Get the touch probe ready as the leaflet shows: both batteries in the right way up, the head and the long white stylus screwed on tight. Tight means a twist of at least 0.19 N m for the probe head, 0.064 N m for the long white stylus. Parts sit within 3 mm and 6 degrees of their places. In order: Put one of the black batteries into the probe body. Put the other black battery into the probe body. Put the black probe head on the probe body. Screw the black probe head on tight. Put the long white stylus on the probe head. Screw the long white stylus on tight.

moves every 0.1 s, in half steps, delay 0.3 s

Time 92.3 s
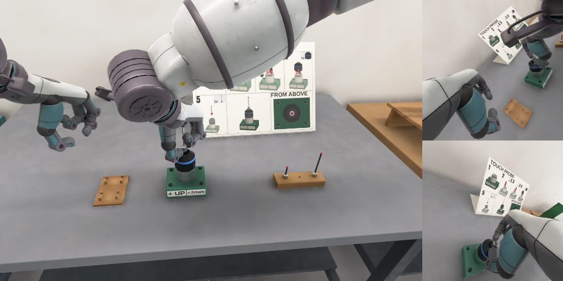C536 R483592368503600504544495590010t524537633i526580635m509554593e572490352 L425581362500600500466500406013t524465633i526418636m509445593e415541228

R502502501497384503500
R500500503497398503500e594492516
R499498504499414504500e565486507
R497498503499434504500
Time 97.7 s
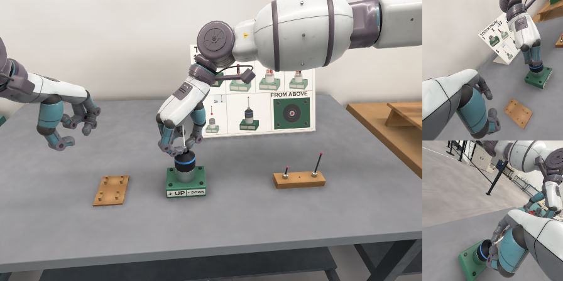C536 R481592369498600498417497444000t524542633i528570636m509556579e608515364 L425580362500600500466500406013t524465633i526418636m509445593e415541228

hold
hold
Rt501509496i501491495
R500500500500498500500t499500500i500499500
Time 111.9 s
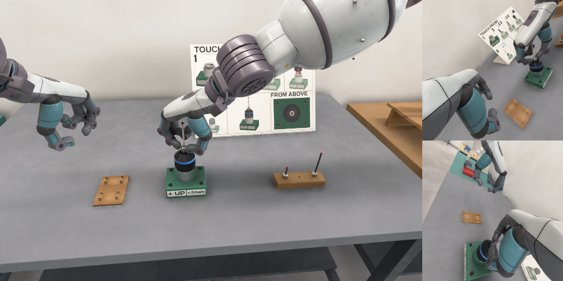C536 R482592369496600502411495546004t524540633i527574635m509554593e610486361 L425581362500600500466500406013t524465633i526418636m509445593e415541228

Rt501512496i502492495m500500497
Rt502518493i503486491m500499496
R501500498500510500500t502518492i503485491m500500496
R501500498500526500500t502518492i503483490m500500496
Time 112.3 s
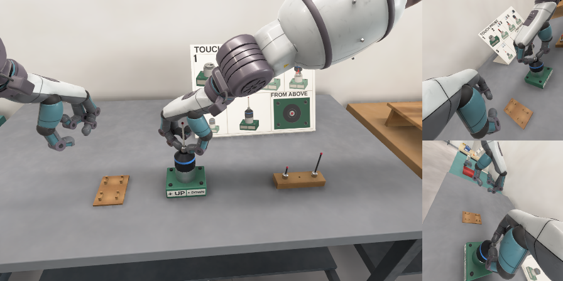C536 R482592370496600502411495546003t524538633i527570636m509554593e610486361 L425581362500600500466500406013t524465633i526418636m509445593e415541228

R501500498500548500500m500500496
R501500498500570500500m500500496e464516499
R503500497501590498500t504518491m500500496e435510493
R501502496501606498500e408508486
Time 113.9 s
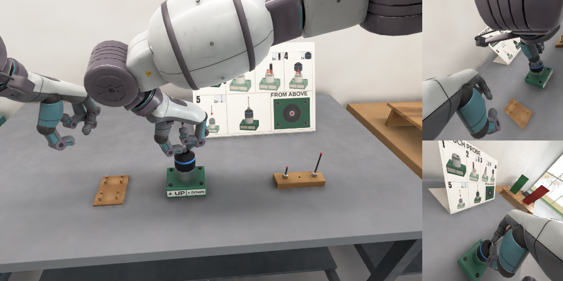C536 R483592367504600502594496533000t523542633i527570635m509555579e561503348 L425580362500600501466501406013t524465633i526418636m509445593e415541228

R492502504500616500500
R493502505500618500500
R495502506499618502500
R496502507497618503500
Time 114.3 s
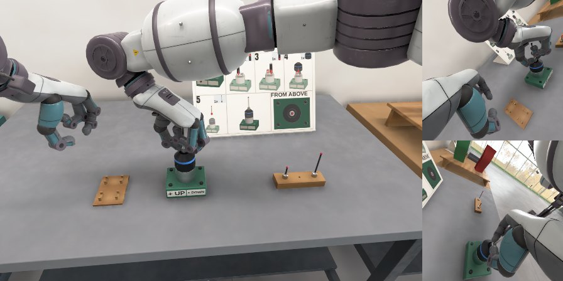C536 R482592367504600498589496454000t523543633i527571636m509556579e556515345 L425580362500600500466500406013t524465633i526418636m509445593e415541228

R496502507497618503500
R496502507499618502500
R499502507497618503500
R501502508499618504500
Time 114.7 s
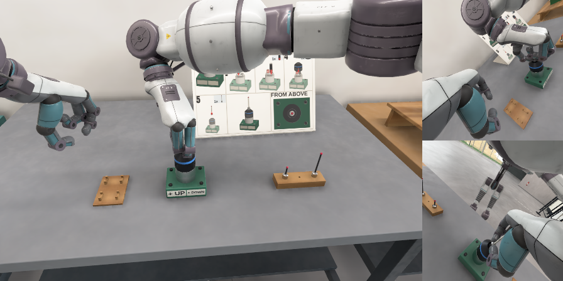C536 R481592367502600497526496404000t524543633i527571636m509556579e568520352 L425580362500600500466500406013t524465633i526418636m509445593e415541228

R502502507499610504500i504482488
R501502506499598504500
R502502504499578504500
R500500503499556504500
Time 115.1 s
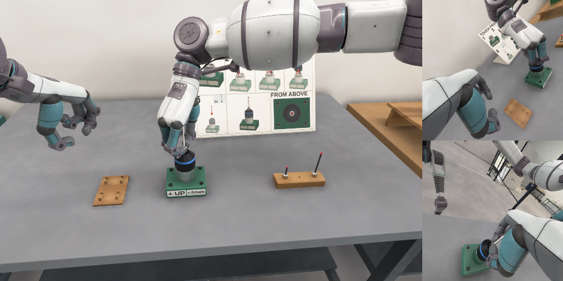C536 R481592368499600497447497415000t524543633i527570636m509556579e595519362 L425580362500600500466500406013t524465633i526418636m509445593e415541228

R502500501499532504500
R500500500499514504500
hold
R499500502500500500500
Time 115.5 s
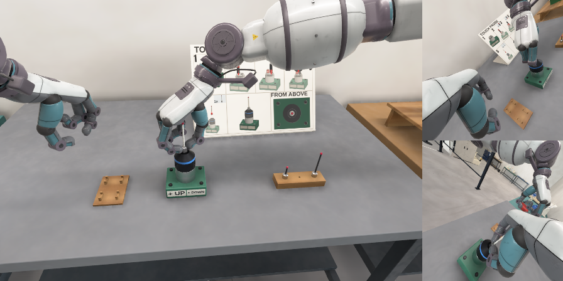C536 R481592369497600499410497457000t524543632i527570635m509556579e612511364 L425580362500600500466500406013t524465633i526418636m509445593e415541228

hold
hold
Rt502509496i502490495
Rt500501500i500499500
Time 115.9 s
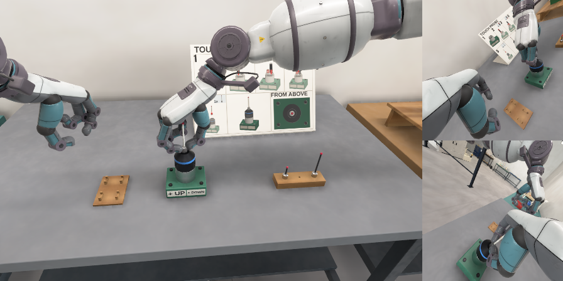C536 R481592369495600498407495463000t524543632i527570635m509556579e613510365 L425581362500600500466500406013t524465633i526418636m509445593e415541228

R499502502500496500500t500499500i500501500
R499502502500492500500
R499502502500478500500t500499499i500501499
R498502499500460500500
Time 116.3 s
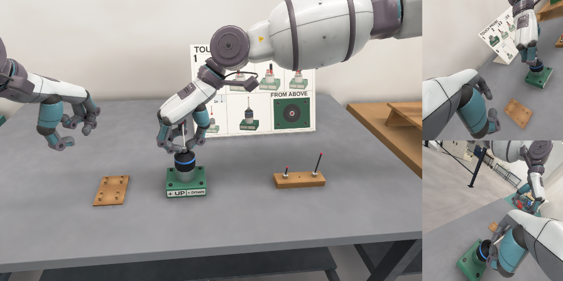C536 R481592369496600499407495463001t524542633i527571636m509556579e613510364 L425580362500600500466500406013t524465633i526418636m509445593e415541228

R497502497498438499500t500495500i499505499m500500501
R497502497498422499500t500494501i499509500m500499506
R497502497500404497500i498509500m500498509
R497502495501390498500t500499501i499503500m500498509
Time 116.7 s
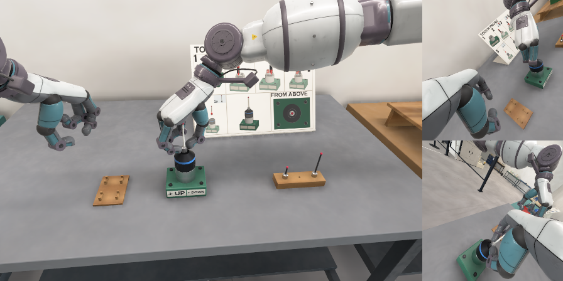C536 R481592369495600498417495445004t524540632i527573635m509556579e611514364 L425581362500600500466500406013t524465633i526418636m509445593e415541228

R495500493500384497500t500502500i500499500m500500507
R498500493501382496500m500501505
R498498493501382496500
R501496493503384497500
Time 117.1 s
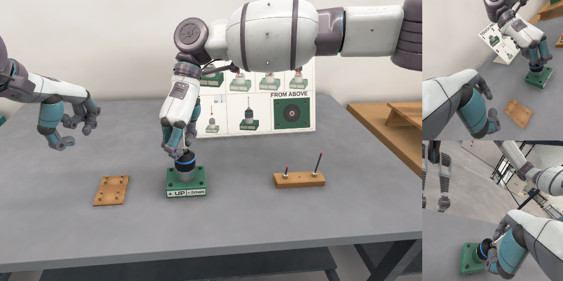C536 R481592369496600496472495404012t524535633i526581635m509554588e591522361 L425581362500600500466500406013t524465633i526418636m509445593e415541228

R502498494504384495500
R502498494504382495500m500500501e427458457
R501500496504382495500e450450469
R504496498505384497500e482450487
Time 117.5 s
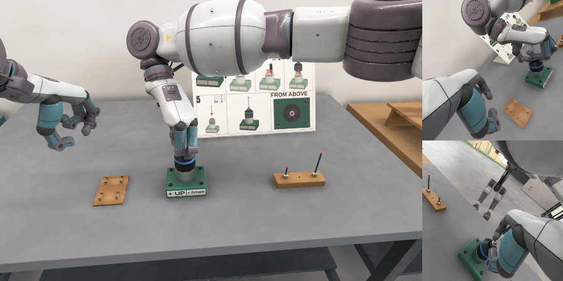C536 R481592367499600495550496414010t524537633i526579635m509555592e565522351 L425581362500600500466500406013t524465633i526418636m509445593e415541228

R506498499504384498500e503440500
R506498499504382498500e513420506
R506500502504382498500e528418513
R506498502503384500500e546426520
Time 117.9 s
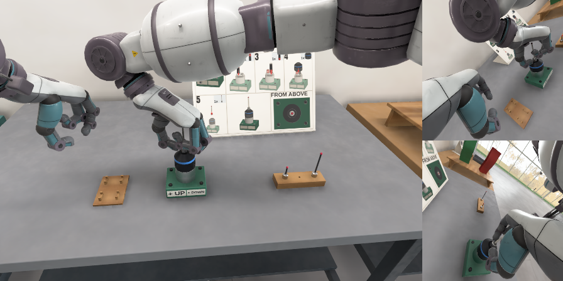C536 R482592367503600498598496478009t524537633i526579635m509555593e556513345 L425580362500600500466500406013t524465633i526418636m509445593e415541228

R505498504501384498500e565442528
R505498504502384501500e577450533
R506504502502384501500
R503496505500384503500e606466539
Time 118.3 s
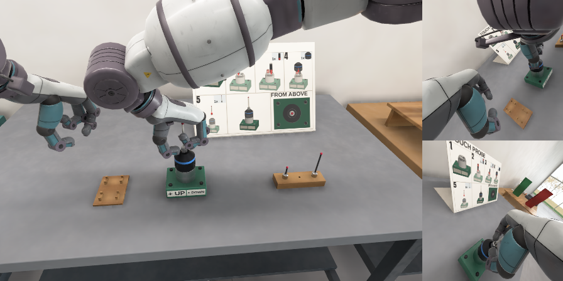C536 R483592367504600502582496557009t524537633i526579635m509555593e561499348 L425581362500600500466500406013t524465633i526418636m509445593e415541228

R502496504499384502500e616478539
R502500504499384502500e621482536
R500502503499384504500e621486530
R499498504499386504500e616490524
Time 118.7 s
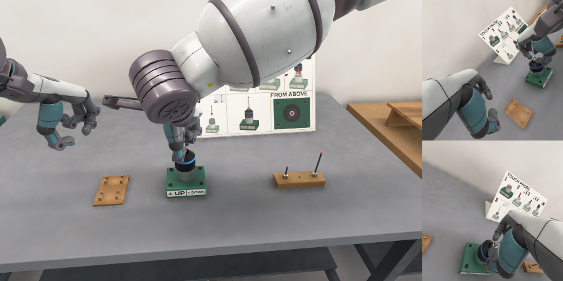C536 R483592368502600505514495599009t524537633i526579635m509555593e578490354 L425580362500600500466501406013t524465633i526418636m509445593e415541228

R499498504497396503500e594492516
R497498503496412505500e566490508
R499502502496436505500
R497496503497456503500
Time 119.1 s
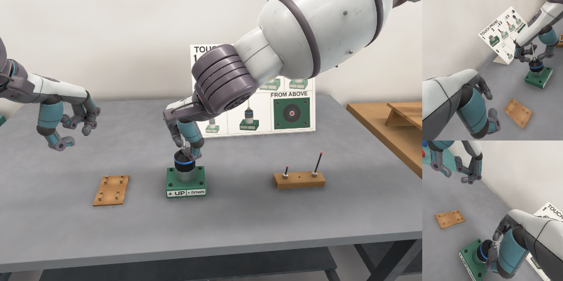C536 R483592369500600505439496579009t524537633i526579635m509555593e600486360 L425580362500600500466500406013t524465633i526418636m509445593e415541228

R497496500497476503500
hold
hold
hold
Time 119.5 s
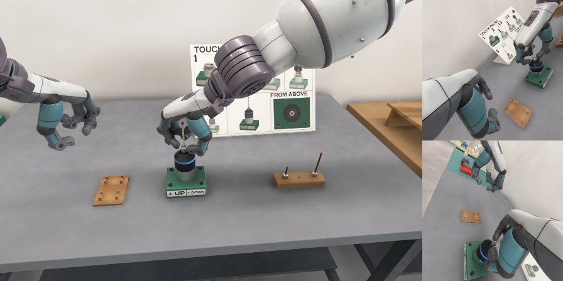C536 R482592370497600503412496547009t524537633i526579635m509555593e608484360 L425580362500600500466500406013t524465633i526418636m509445593e415541228

hold
hold
hold
hold
R500502500
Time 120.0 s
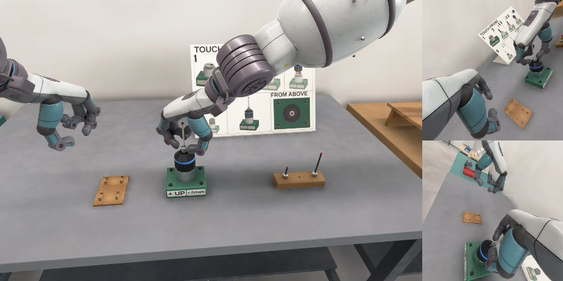C536 R482592369496600502411495546009t524537633i526579635m509555593e609484360 L425581362500600500466500406013t524465633i526418636m509445593e415541228

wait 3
Rt500503500i500496500
Rt500504500i500495500
Ri501495500
Rt500498500i501495500
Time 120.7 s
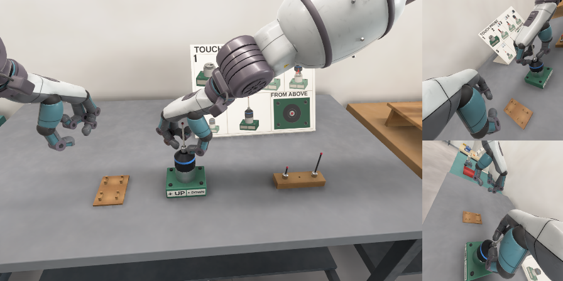C536 R482592369496600502411495546009t524537633i526579635m509555593e609484361 L425581362500600500466500406013t524465633i526418636m509445593e415541228

Ri500495500
Ri500495500
Ri500498500
Rt501508498i501494497m500500498
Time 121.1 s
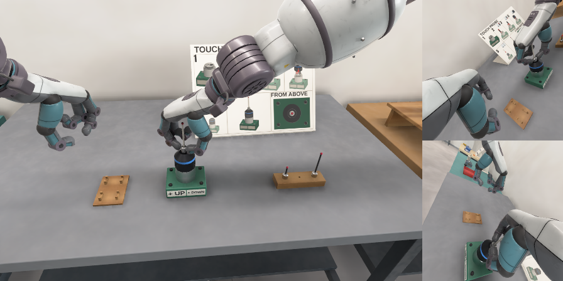C536 R482592369496600502411495546004t524540633i527574635m509555593e609484361 L425581362500600500466500406013t524465633i526418636m509445593e415541228

R501500498t502515494i503488493m500499496
Rt502517493i503486491
R501500498500510500500m500500496
R501498498500528500500t502516492i502485490m500500496
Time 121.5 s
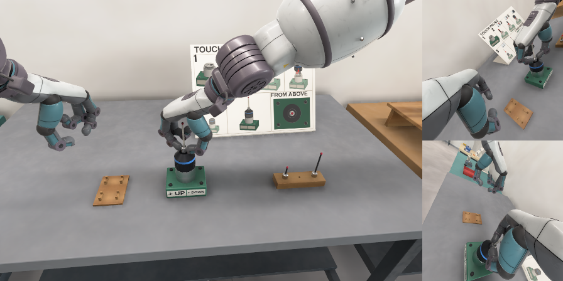C536 R482592369496600502411495546004t524538633i527570636m509555593e609484360 L425581362500600500466500406013t524465633i526418636m509445593e415541228

R501498498500550500500i503484490m500500496
R503500497500570500500m500500496e463512498
R501500496501588498500t503516492m500500496e434508492
R501500493501604498500e406506484
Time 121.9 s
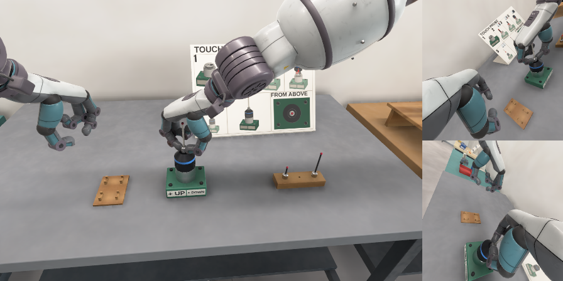C536 R482592369496600502415496553000t524542632i528570635m509554587e609485361 L425581362500600500466500406013t524465633i526418636m509445593e415541228

R501500493501614498500m500500496e390514479
R499500492501618498500e381520471
R498498493501618496500e382530467
R496500492501618496500m500502498e386540465
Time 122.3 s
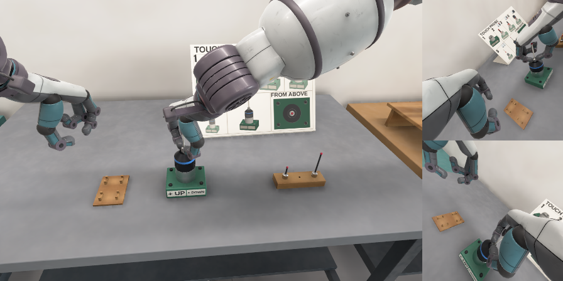C536 R483592369497600503459496591000t523542632i529570635m509554582e598488360 L425581362500600500466500406013t524465633i526418636m509445593e415541228

R495500493500618497500e396552465
R494500492500616497500
R492500494500616497500e417550462
R492500494500616497500e421538460
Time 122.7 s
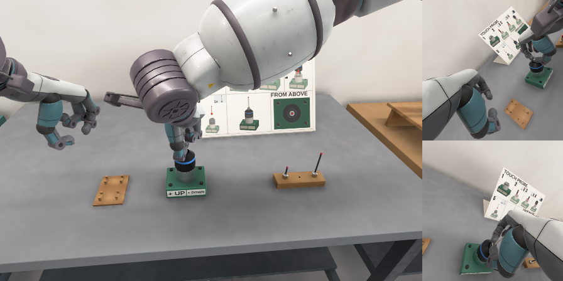C536 R484592368501600504540496592000t523542632i529570635m509555579e577494354 L425580362500600500466500406013t524465633i526418636m509445593e415541228

R491498495498618499500
R490498497498618499500
R491498498498616499500
R492500501498616499500
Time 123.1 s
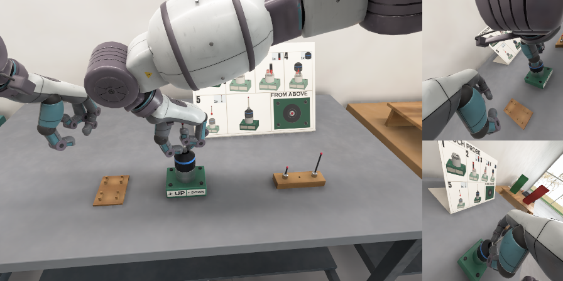C536 R483592367504600502594496534000t523542632i529570635m509556578e561503348 L425581362500600500466500406013t524465633i526418636m509445593e415541228

R492500501499616502500e510536506
R493500502499618502500e538524524
R495500503499618502500
R496500505499618502500
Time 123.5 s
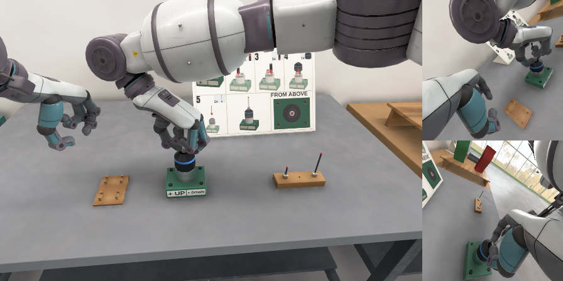C536 R482592367504600498588495454000t524543632i529570636m509556578e555515345 L425581362500600500466500406013t524465633i526418636m509445593e415541228

R496500505499618502500
R498500506497618503500
R498500506499618504500
R501500506499618504500
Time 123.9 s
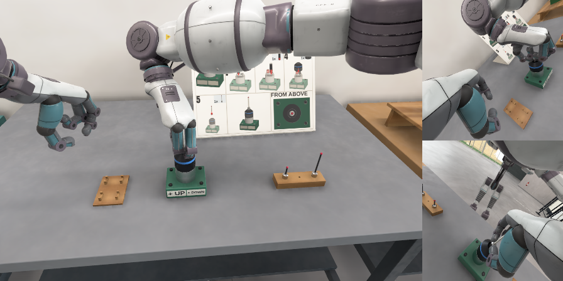C536 R481592367502600497526496404000t524542632i529570635m509556578e567518352 L425581362500600500466500406013t524465633i526418636m509445593e415541228

R502498504499610504500
R503498503499598504500
R502498501499578504500
R500498500499556504500t504516492
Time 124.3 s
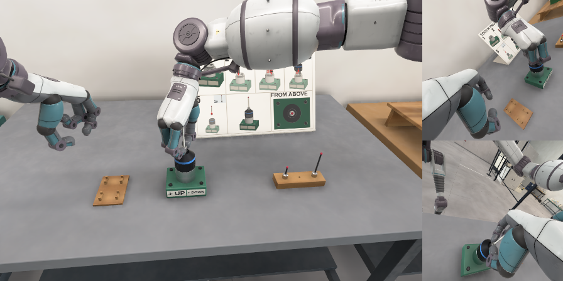C536 R481592368499600497447497415001t524542632i529570635m509556578e595517362 L425580362500600500466500406013t524465633i526418636m509445593e415541228

R500498500499532504500
R500498500500514503500
hold
Rt504514493i502485490
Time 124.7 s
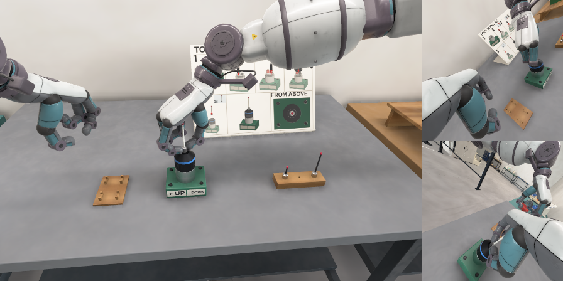C536 R481592369497600498410496457001t524542632i529570635m509556578e611508364 L425581362500600500466500406013t524465633i526418636m509445593e415541228

Rt503510496i501489493m500500499
Rt503506498i501493496
Rt501504498i501495497
Rt500502499i500498499
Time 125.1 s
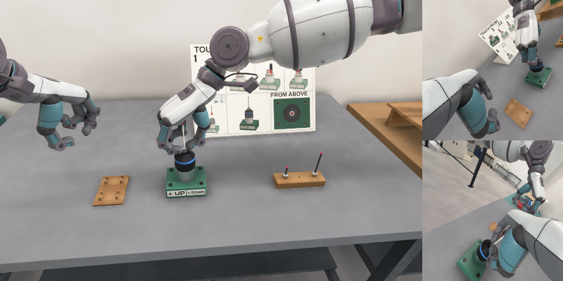C536 R481592369495600499407495463001t525542632i528570635m509556578e612507364 L425581362500600500466500406013t524465633i526418636m509445593e415541228

R500500497t499500500i499500500m500500501
R500500497500496500500i500501500
R500500500500492500500t500500499
R500500500500478500500t501499499i500501499
R497500500500460500500t501497499i500503499
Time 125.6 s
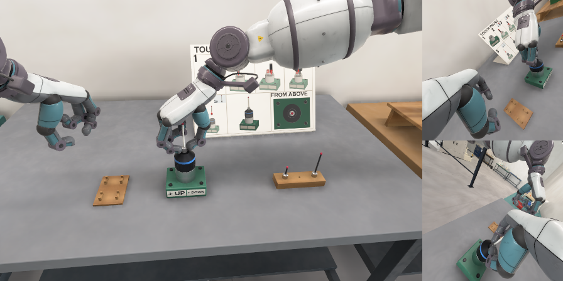C536 R481592369495600499407495462003t525540633i527571636m509556578e612506364 L425581362500600500466500406013t524465633i526418636m509445593e415541228

R497502497500438497500t500494500i499508499m500499504
R496502499500422497500t499495501i499508500m500498509
R497502497501404498500t499498501i499505500m500498509
R497502497501390498500t499501501i500501501m500499509
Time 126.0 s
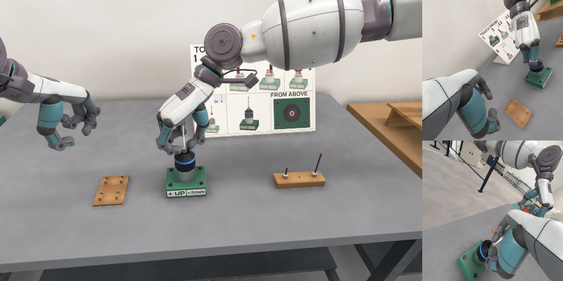C536 R481592369495600498417495444006t525538632i527573635m509556578e610511364 L425580362500600500466500406013t524465633i526418636m509445593e415541228

R497500495500384497500t500503501m500500506
R497498495501384496500t500502500
R499500494501384496500
R501500493502382494500m500500501
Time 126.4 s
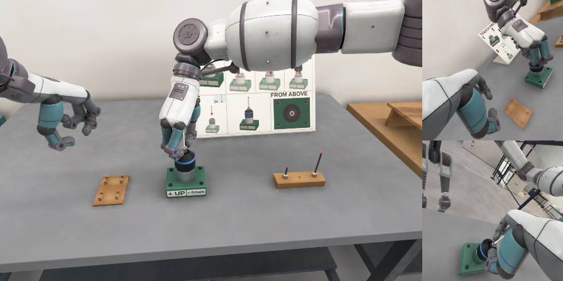C536 R481592368496600496472495404011t524535633i526580635m509554590e591520361 L425581362500600500466500406013t524465633i526418636m509445593e415541228

R502500494504382495500
R503498497504382495500
R504498498505384497500e458458475
R506498499505384497500e485454490
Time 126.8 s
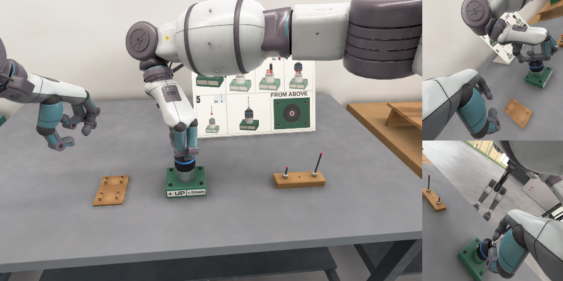C536 R481592367500600494551495414009t524537633i526579636m509554592e564520350 L425581362500600500466500406013t524465633i526418636m509445593e415541228

R506496499504382498500e502434501
R504498501504382498500e510410503
R506498502504382498500e525404508
R507498504503384500500e546422517
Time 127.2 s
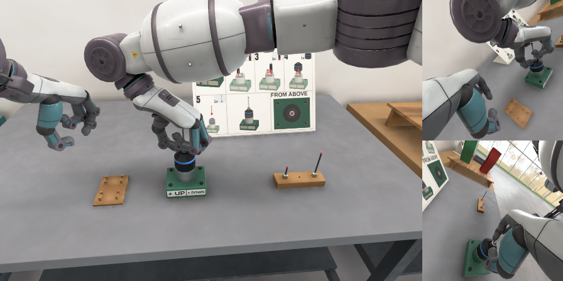C536 R482592367503600498598496479009t524537633i526579636m509554593e556514345 L425580362500600500466500406013t524465633i526418636m509445593e415541228

R506498505502384501500e565442528
R506500505502384501500e577448533
R505500504500384500500e590464539
R502498504500384503500e615496549
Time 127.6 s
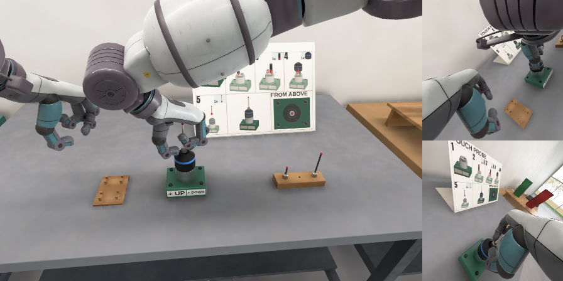C536 R483592367504600502581496558009t524537633i526579636m509554593e561497347 L425580362500600500466501406013t524465633i526418636m509445593e415541228

R499496504500384503500e628506549
R501498506499384504500e629498539
R501500506499384504500e623490530
R499496504499386504500e617490522
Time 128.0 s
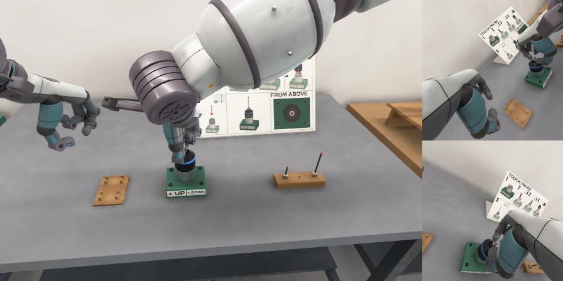C536 R483592368503600504513495599009t524537633i526579636m509554593e578491355 L425580362500600500466501406013t524465633i526418636m509445593e415541228

R500502503497396503500e594496516
R496496505496412505500e569488508
R499500504496436505500e541490503
R497498503496456505500e521488499
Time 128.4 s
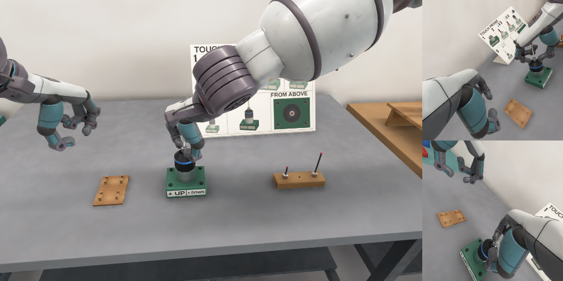C536 R483593368500600505437496578009t524537633i526579636m509554593e601489361 L425581362500600500466500406013t524465633i526418636m509445593e415541228

R497494503497478503500
hold
hold
R502500501499500502500
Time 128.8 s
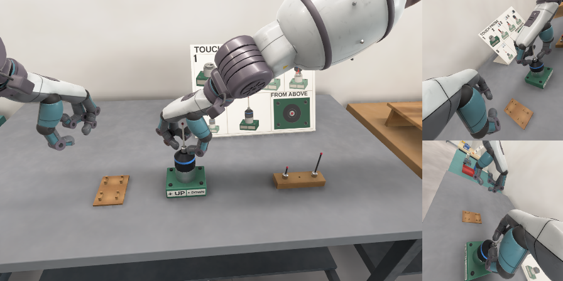C536 R482592369497600503411496545009t524537633i526579636m509554593e610486361 L425580362500600500466501406013t524465633i526418636m509445593e415541228

hold
hold
Rt500501501i500498500
Rt500504500i501495500
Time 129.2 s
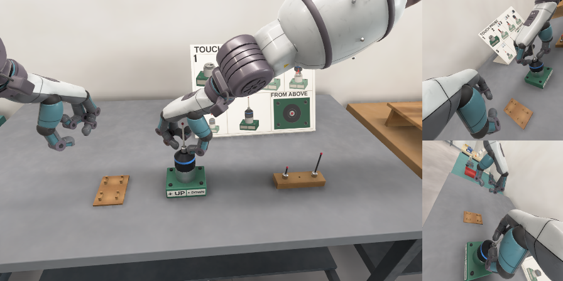C536 R482592369496600502410496544009t524537633i526579636m509554593e610486361 L425581362500600500466500406013t524465633i526418636m509445593e415541228

hold
Rt500504500i501495500
Rt500499500i500495500
Rt500498500i500495500
Ri500498500
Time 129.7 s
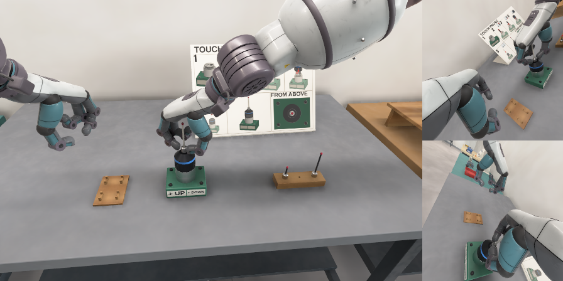C536 R482592369496600502410495544005t524540633i527575636m509554593e610486361 L425581362500600500466500406013t524465633i526418636m509445593e415541228

Rt500507497i501494496m500500499
R500502500t501513494i502489493m500499496
Rt501509497i502493496
R500498500500504500500t501508497i502492496m500500496
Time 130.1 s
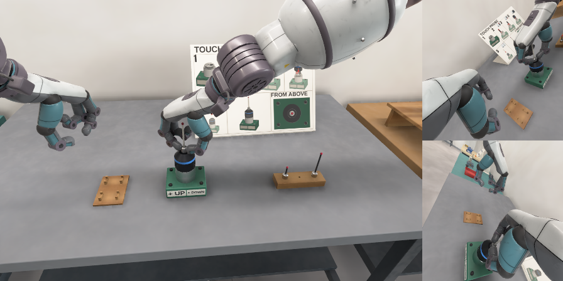C536 R482592369496600502410495544004t524539633i527571636m509554593e610486361 L425581362500600500466500406013t524465633i526418636m509445593e415541228

R500500500500520500500m500500496
R501500498500540500500m500500496
R501500498500564500500t501509497i501491496m500500496
R501500498500584500500t502511496i501489495m500500496e449514496
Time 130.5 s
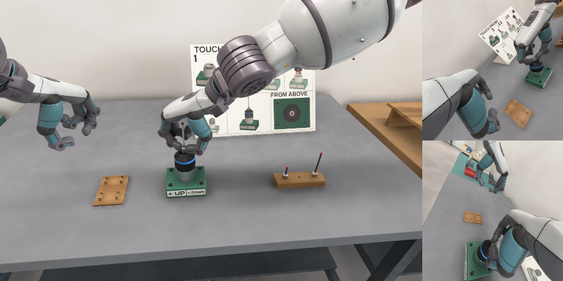C536 R482592369496600502411495545000t524542632i528570635m509553588e610486361 L425581362500600500466500406013t524465633i526418636m509445593e415541228

R501500496501604498500t502513495i501488494m500500496e414508488
R501500496501618498500t502514493i502486492e387510479
R501500496503624497500t503516492i504484490m500501498e377520473
R499500494503626497500t503518491i504482489m500501498e373528467
